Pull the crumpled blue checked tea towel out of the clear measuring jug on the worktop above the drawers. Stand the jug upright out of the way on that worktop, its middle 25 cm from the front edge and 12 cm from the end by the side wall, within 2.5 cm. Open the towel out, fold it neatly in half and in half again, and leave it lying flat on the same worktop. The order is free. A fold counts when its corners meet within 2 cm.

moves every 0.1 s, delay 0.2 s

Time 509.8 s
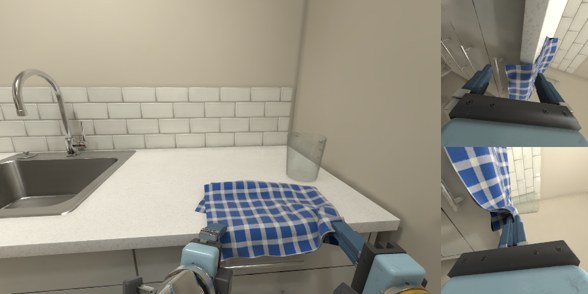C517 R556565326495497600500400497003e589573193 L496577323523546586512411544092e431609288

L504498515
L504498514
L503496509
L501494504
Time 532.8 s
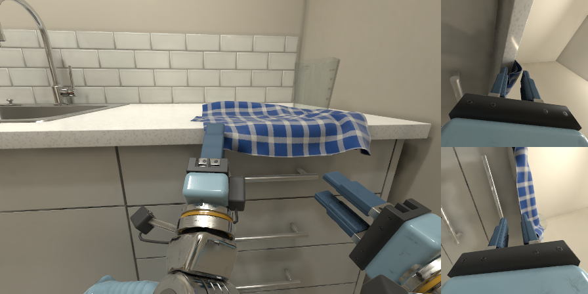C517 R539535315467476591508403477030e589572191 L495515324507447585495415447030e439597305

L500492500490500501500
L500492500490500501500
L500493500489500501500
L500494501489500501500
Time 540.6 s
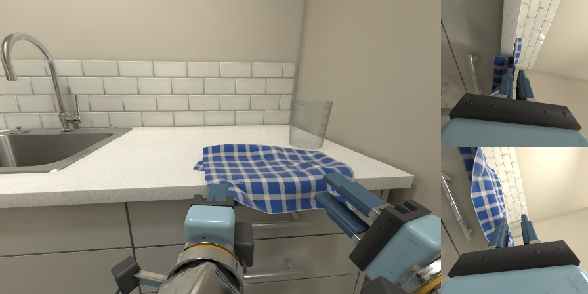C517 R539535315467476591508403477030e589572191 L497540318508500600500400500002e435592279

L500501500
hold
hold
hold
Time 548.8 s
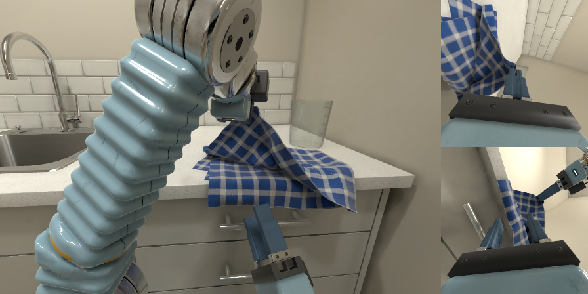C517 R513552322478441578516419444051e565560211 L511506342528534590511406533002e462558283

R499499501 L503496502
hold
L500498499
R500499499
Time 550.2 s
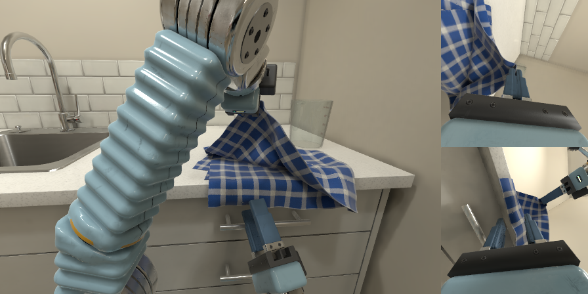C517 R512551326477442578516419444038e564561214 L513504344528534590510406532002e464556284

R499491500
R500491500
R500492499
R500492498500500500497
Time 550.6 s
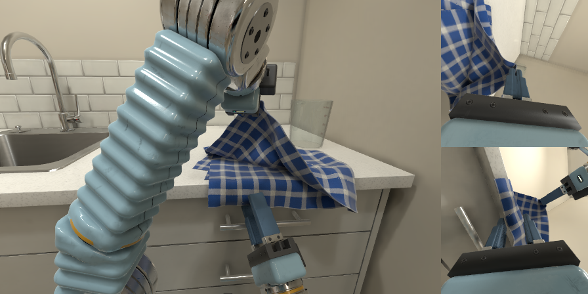C517 R512548327477442578517419444038e564561214 L513504344528534590510406532002e464556284

R500492497499500499500
R500492496
R500493496498500499500
R500493497
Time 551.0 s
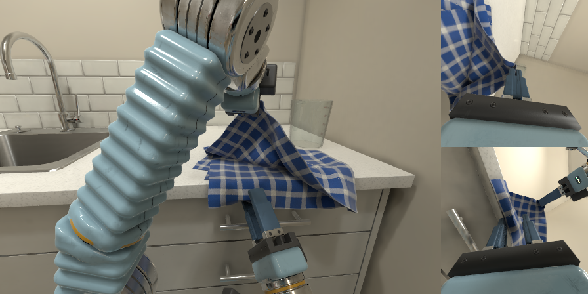C517 R512546326477443579516418445035e563560212 L513504344528534590510406532002e464556284

R500492497497500499500
R500491497496500499500
R500491498494500499500
R500492499493500498497
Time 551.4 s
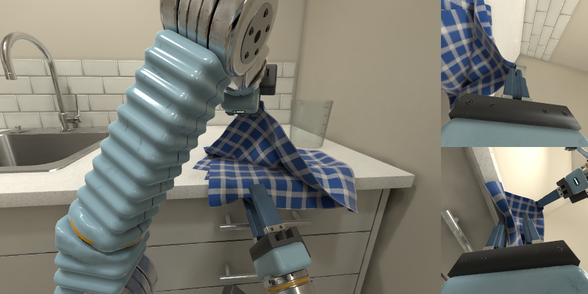C517 R512543325476446581515416448035e563557209 L513504344528534590510406532002e464556284

R500493498491499497500
R499493497490498497500
R500493497490497497497
R500494498490497496494
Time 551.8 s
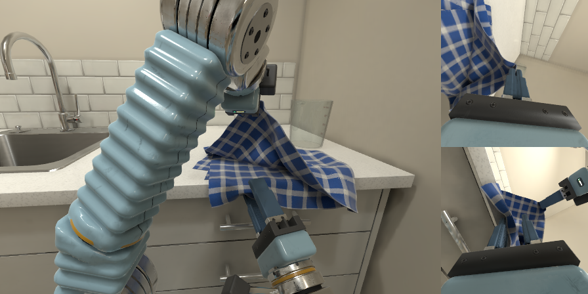C517 R512541325473457586513410459032e561553203 L513504344528534590510406532002e464556284

R500496497489497496500
R500496497490498497500
R501497497492498497500
R500498498495498498500
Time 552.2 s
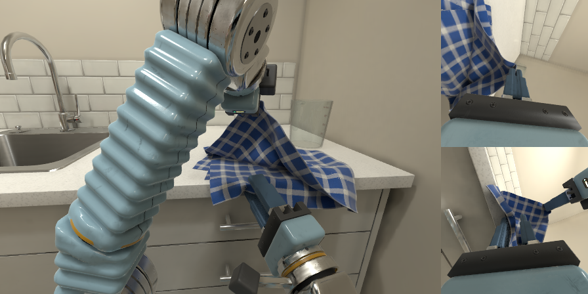C517 R512539324468471590510404473026e560551197 L513504344528534590510406532002e464556284

R501498498497499499500
R500498499499500499497
R500498499500500500497
hold
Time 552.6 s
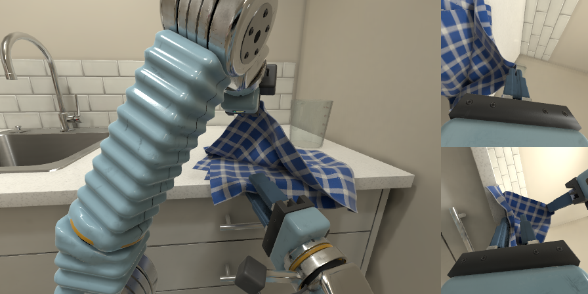C517 R512539324466476591508403478026e561551196 L513504344528534590510406532002e464556284

hold
R499499499
hold
hold
hold
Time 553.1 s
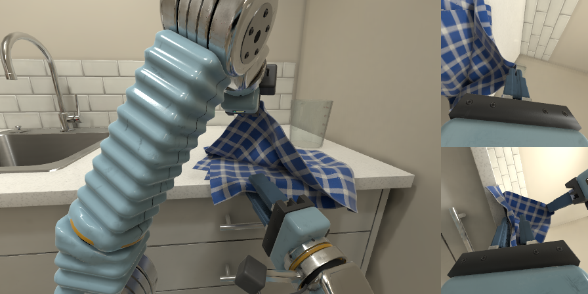C517 R512539324466476591509403478023e561551196 L513504344528534590510406532002e464556284

R500499499499500499495
R500501499498500499486
R500502500498500499500
R500503500497500499495
R499502500497500499492
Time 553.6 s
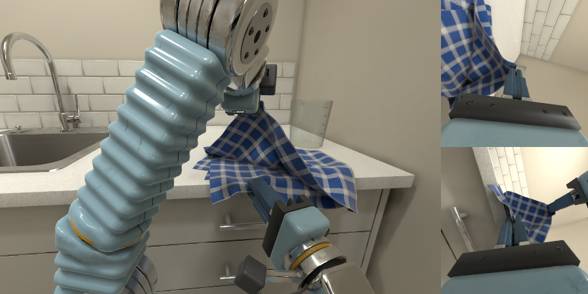C517 R512540324466478592507402480008e561551195 L513504344528534590510406532002e464556284

R499501499497500499500
R500501500498500499500
hold
hold
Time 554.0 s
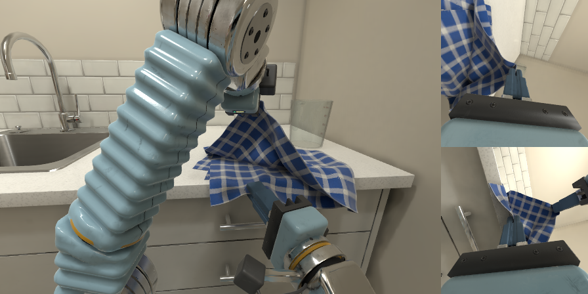C517 R512541324466482592506402484002e560550195 L513504344528534590510406532002e464556284

hold
R499499497499500500500
R500499494498499499500
R500498491498498499500
R500497490498498499500
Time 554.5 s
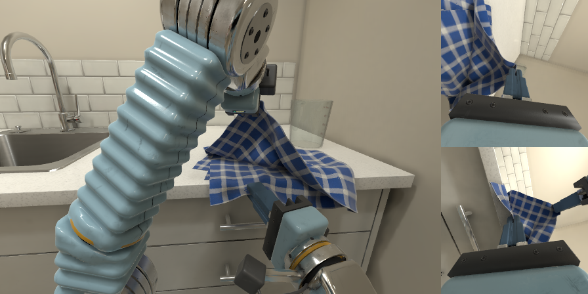C517 R512541323465484592506401485002e560550194 L513504344528534590510406532002e464556284

R500498490497498499500
R500498489497497499500
R500498489497497499500
R500498490498498498500
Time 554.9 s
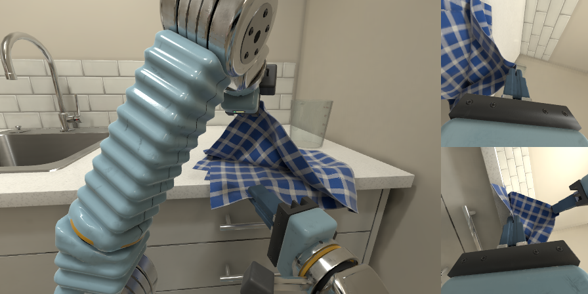C517 R512541319462488592505401489002e563551191 L513504344528534590510406532002e464556284

R500498491498498498500
R500498493498498499500
hold
R500498498
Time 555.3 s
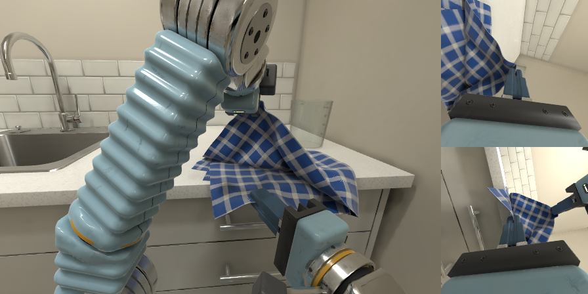C517 R512541316459491591503400492002e565552189 L513504344528534590510406532002e464556284

hold
hold
hold
hold
hold
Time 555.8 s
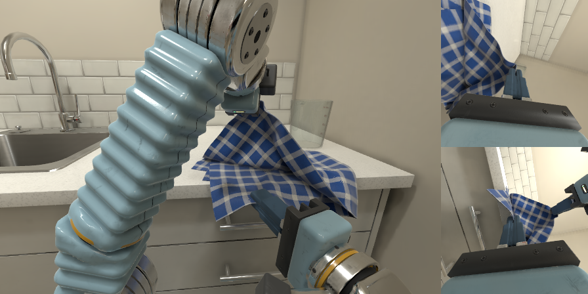C517 R512541316459492591503400492002e566552189 L513504344528534590510406532002e464556284

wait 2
L498501495499500500500
L496503491
L492506485498501500500
L490509480496502501500
L488511477496502501500
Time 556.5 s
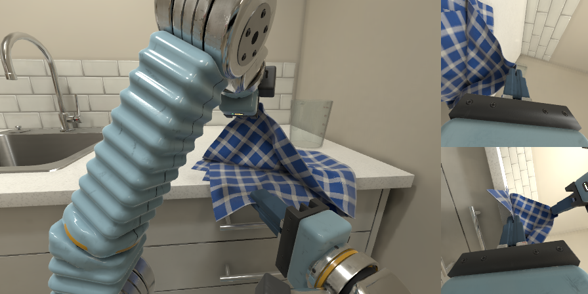C517 R512541316459492591503400492002e566552189 L512506341528535589511406533002e462557283

R500499499 L488512477496502502500
L487514478496502501500e488509484
L489516479496503501500e487510483
L489517479496504501500e487511482
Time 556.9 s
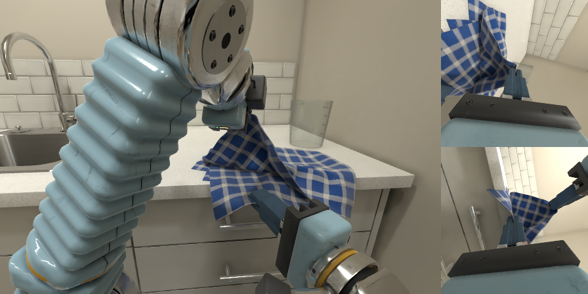C517 R512541316459492591503400492002e566552189 L507511332530540587513408538002e458561278

L489519480495504502500e487512483
L489519481496504502500e487513485
L489519482496504502500e488514485
L490519483496504501500e489514484
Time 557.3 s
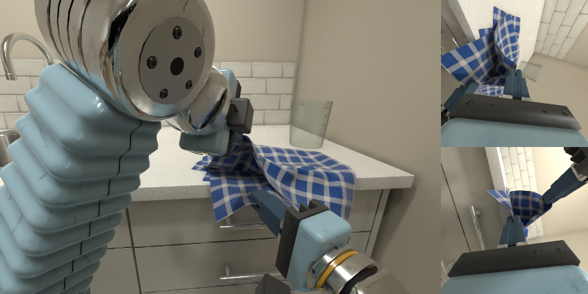C517 R512541316459492591503400492002e566552189 L502520325533545583517411542002e452566271

L492517484497504501500e489514487
L494517485498504501500
L496517487498504501500
L497516489499504501500
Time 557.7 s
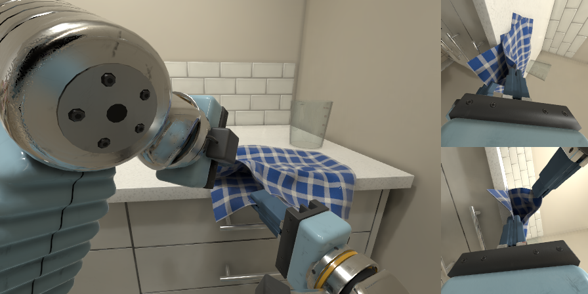C517 R512541316459492591503400492002e566552189 L499528318537548579521413544002e447572266

L497513490499504500510
L497510492499503500506
L498506494499502500513
L499502496
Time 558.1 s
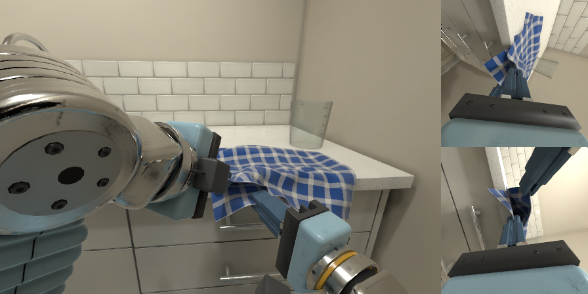C517 R512541316459492591503400492002e566552189 L498534315541550577523413544007e443578266

L498500497500501500505
L495498498
L491497497500501500500
L489495496500501500500
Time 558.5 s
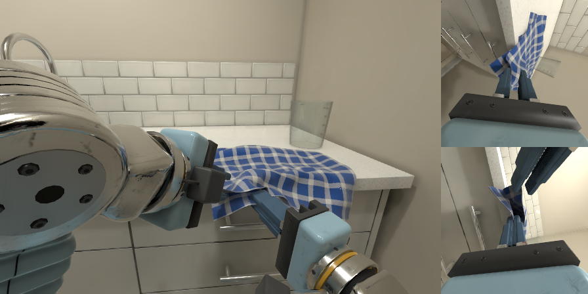C517 R512541316459492591503400492002e566552189 L496535314542550576524413544020e442579266

L487495495500501500500
L487495496500501501500
L487495496e501501493
L490496497500501500500e502501489
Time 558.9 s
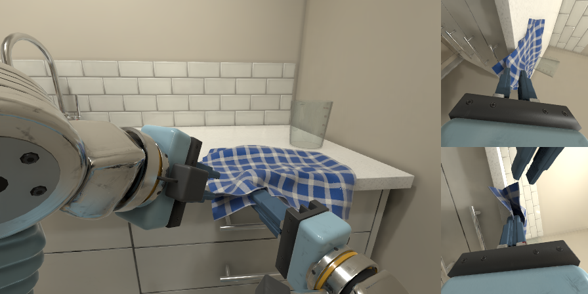C517 R512541316459492591503400492002e566552189 L491533312543550575525413543020e442579266

L493496497e502501488
L496497498
hold
hold
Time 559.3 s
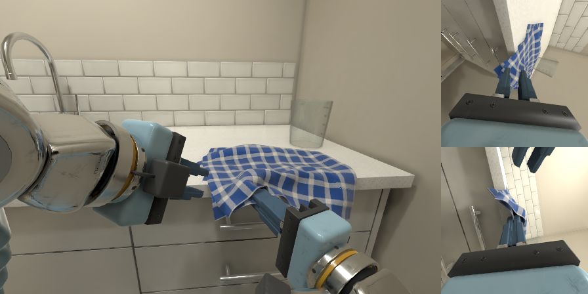C517 R512541316459492591503400492002e566552189 L488532312544550575525413543020e443579263

hold
L500496502500499501500
L499492506499497501494
L497487512497495501500e512483495
L495483517496493502496e519477490
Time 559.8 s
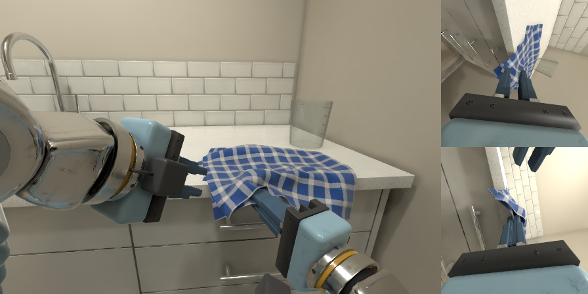C517 R512541316459492591503400492002e566552189 L488531313542551575525414544014e444578263

L494480521496492502500e526471488
L495480523496492502497e528470493
L497483526495491503500e530470496
L500488528493490503495e530471502
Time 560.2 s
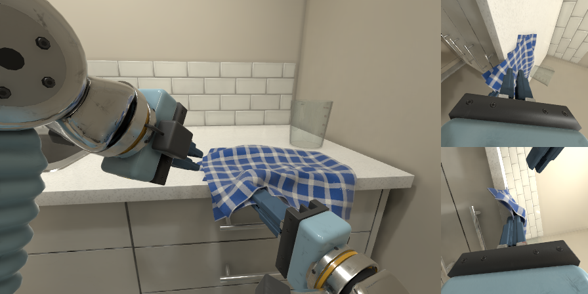C517 R512541316459492591503400492002e566552189 L486524321533557575522418552004e453567259

L503495530492489503500
L506499532492488503500
L507502534491488503500
L507502533491488502500
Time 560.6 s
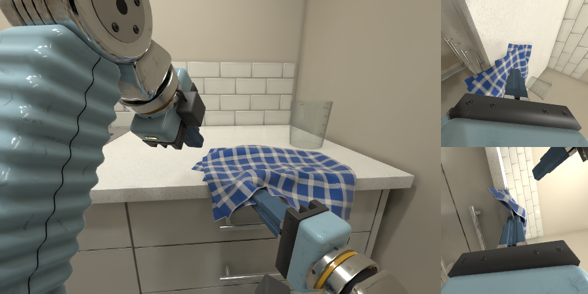C517 R512541316459492591503400492002e566552189 L487522333520566572517425564000e464556263

L508502533491488501500
L508502533491488501500
L508504533491489501500
L507506531493490501500
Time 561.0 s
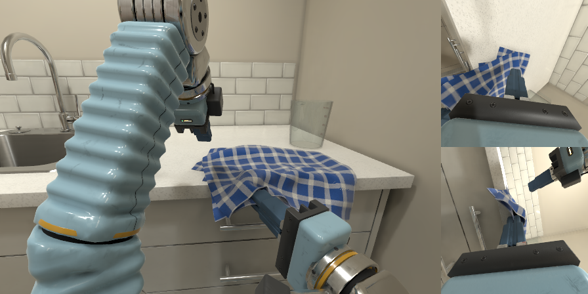C517 R512541316459492591503400492002e566552189 L490523347507576565507435576000e475549273

L508509530494492501500
L508510529495493500500
L508512529495494500500
L507512526495495500500
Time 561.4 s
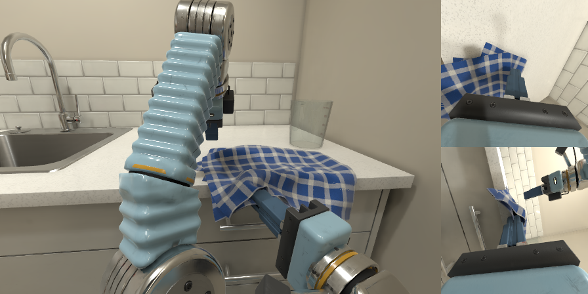C517 R512541316459492591503400492002e566552188 L493527360499582557498443582000e484545283

L504507515
hold
L499498499
hold
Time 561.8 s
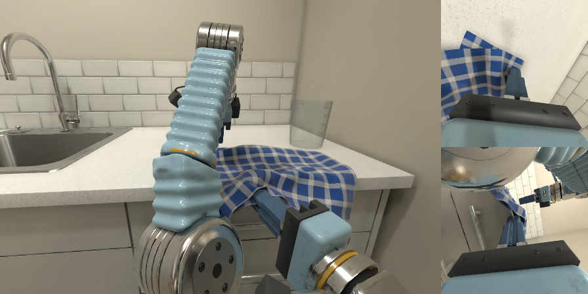C517 R512541316459492591503400492002e566552188 L495531367497585553495447585000e488545289

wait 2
L500501503500499500500
L501505508499499500500
L502509512499499500500
L502511513499499500500
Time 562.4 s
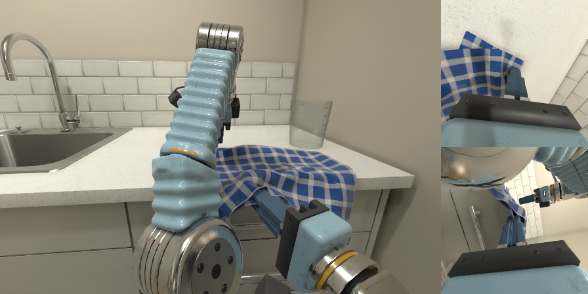C517 R512541316459492591503400492002e566552188 L495531368496585553494447584000e488545290

L501512511499499500500
L500512507499499500500
L499510503
L499507500
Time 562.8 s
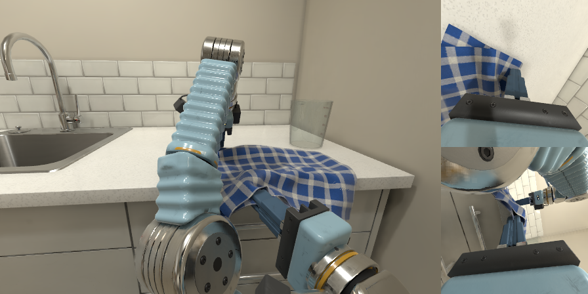C517 R512541316459492591503400492002e566552188 L496537373495586551493448585000e487545290

L500503499
hold
hold
hold
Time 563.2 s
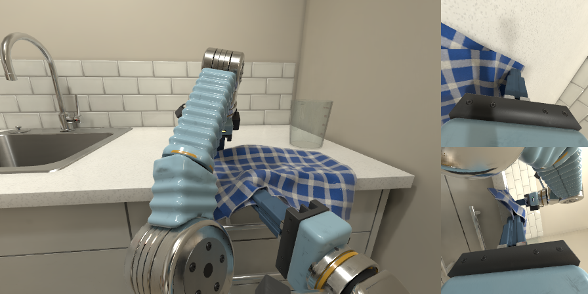C517 R512541316459492591503400492002e566552188 L496540374495586551493448585000e485546289

hold
L499500499
hold
L499501499
L500501499
L500501499
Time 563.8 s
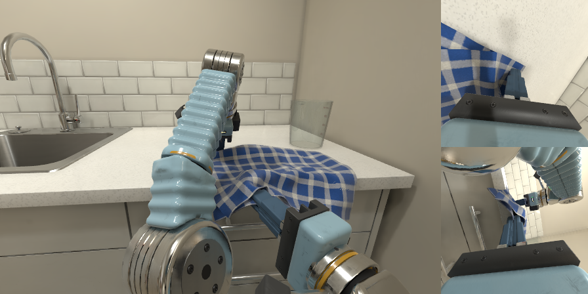C517 R512541316459492591503400492002e566552188 L496540374495586551493448585000e485546288

L500498499
hold
hold
hold
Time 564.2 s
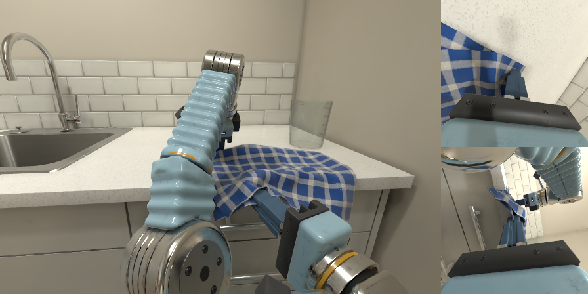C517 R512541316459492591503400492002e566552188 L496540374495586551493448585000e484546288

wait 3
L500499500
L499500502
L499500505500500499500
L499499507
L498499508
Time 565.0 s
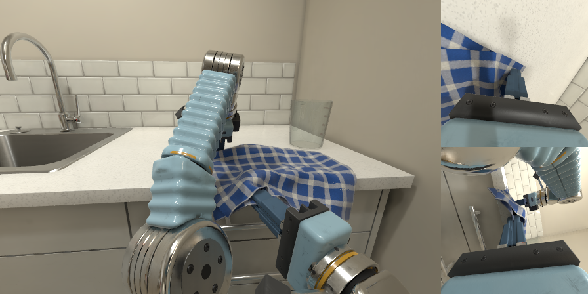C517 R512541316459492591503400492002e566552188 L496540375496586551493449585000e485546289

L498499508
L498499508
L499499508
L499499506
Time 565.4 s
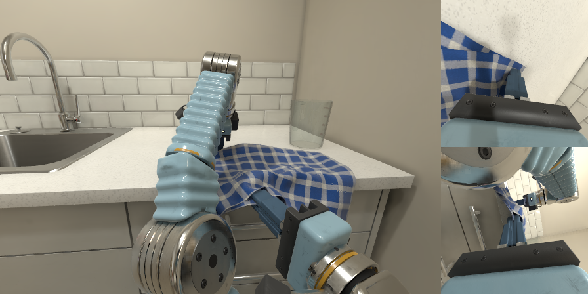C517 R512541316459492591503400492002e566552188 L495540378496586551492449586000e487546292

L499499503
hold
hold
hold
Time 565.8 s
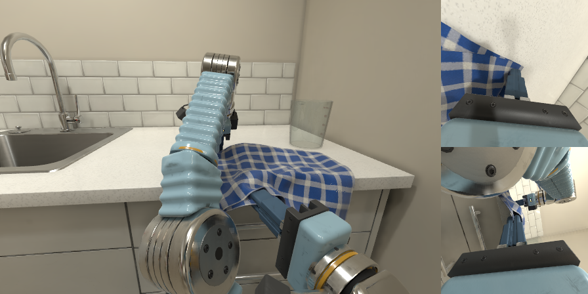C517 R512541316459492591503400492002e566552188 L495540380496586551492449586000e487546294

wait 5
L499499502
L499499504501500500500
L499499506
L498499506501500501500
L498499506501500501500
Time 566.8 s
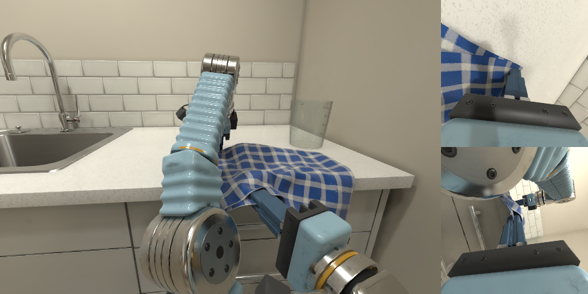C517 R512541316459492591503400492002e566552188 L495540381496586552492448585000e488546294

L499499505
L499499503501500500500
hold
hold
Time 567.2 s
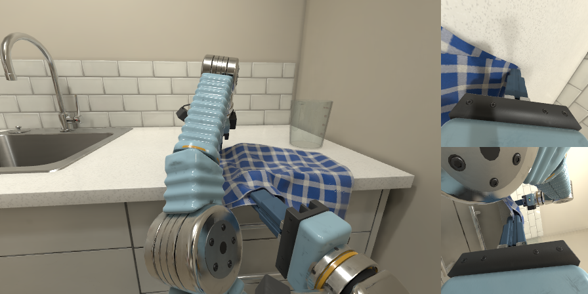C517 R512541316459492591503400492002e566552188 L495541383495585552493447585000e489546296

hold
hold
L499495499501500500500
L499491497501501500500
L499485495502502500500
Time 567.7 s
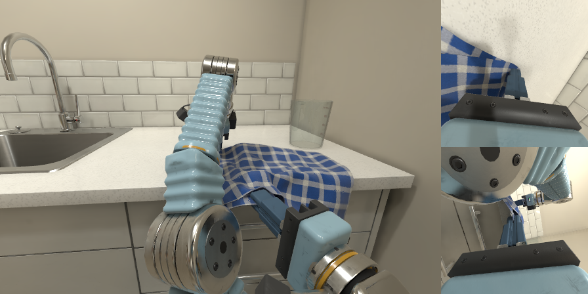C517 R512541316459492591503400492002e566552188 L494540383495585553493447584000e489546296

L498479493503502500500
L496477489504503500500
L495477483506504500500
L493481475507505500500
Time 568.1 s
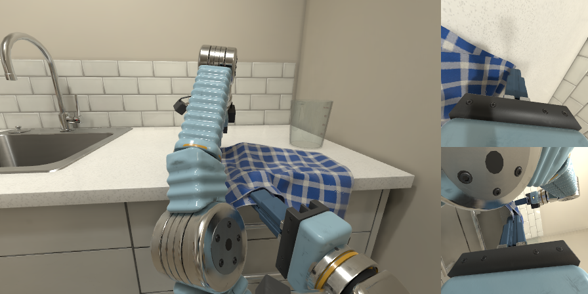C517 R512541316459492591503400492002e566552188 L494533381497583556495444583000e491546297

L491483467508507500500
L491485462508508500500
L490485460509509500500
L490486460509509499500
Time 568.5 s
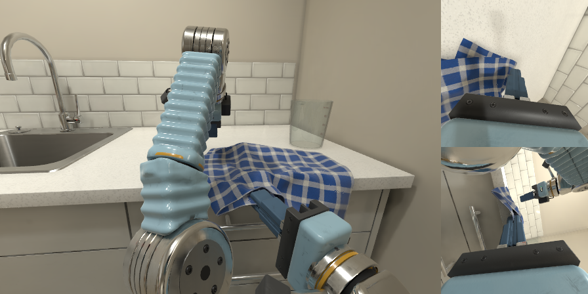C517 R512541316459492591503400492002e566552188 L491527369502576565502435576000e482546285

L490487460509509499500
L491489460509508498500
L491492462509508498511
L491497464509509498500
